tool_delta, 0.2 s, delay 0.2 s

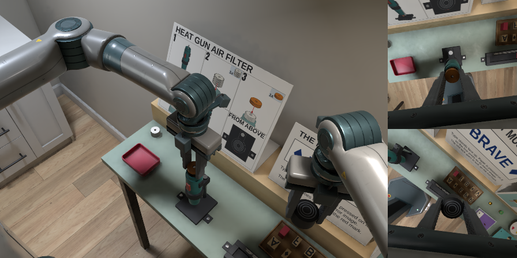R 232 640 309, 0 100 0, 98 0 -22, 51. L -2 705 465, 0 100 0, 73 0 -68, 34. Camera 923, 0 76 65, 100 0 0

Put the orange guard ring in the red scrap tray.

R500500500500500500490 L501494454500500500492
